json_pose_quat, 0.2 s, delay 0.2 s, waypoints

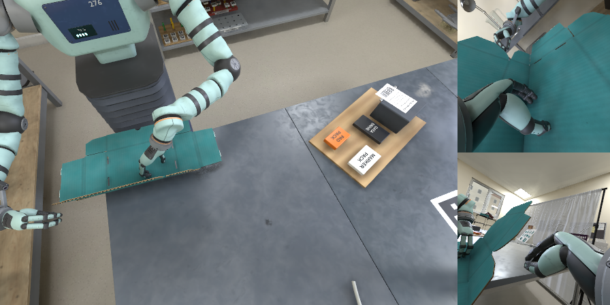R 574 -230 845, 2 81 -59, 67 43 61, 0, tips 13 34 103, 18 44 105, 3 45 104. L 473 36 775, 0 0 -100, -44 90 0, 48, tips 13 -9 104, 18 -69 105, 4 -70 105. Base. Camera 868 176 1483, -46 14 -88, 31 95 -2
{"right": {"position": [0.574, -0.230, 0.845], "rotation": [0.152, -0.322, -0.830, -0.429], "gripper": 0.000, "thumb": [0.013, 0.034, 0.103], "index": [0.018, 0.044, 0.105], "middle": [0.003, 0.045, 0.104]}, "left": {"position": [0.473, 0.036, 0.775], "rotation": [0.002, 0.225, -0.974, 0.002], "gripper": 0.048, "thumb": [0.013, -0.009, 0.104], "index": [0.018, -0.069, 0.105], "middle": [0.004, -0.070, 0.105]}, "base": [0.000, 0.000, 0.000]}

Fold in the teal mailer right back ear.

{"right": {"position": [0.575, -0.230, 0.822], "rotation": [0.059, -0.241, -0.883, -0.397], "gripper": 0.003, "thumb": [0.012, 0.031, 0.104], "index": [0.018, 0.047, 0.106], "middle": [0.003, 0.047, 0.105]}, "left": {"position": [0.473, 0.036, 0.767], "rotation": [0.003, 0.226, -0.974, -0.007], "gripper": 0.050, "thumb": [0.012, -0.009, 0.105], "index": [0.018, -0.072, 0.105], "middle": [0.004, -0.070, 0.107]}, "base": [0.000, -0.001, 0.000]}
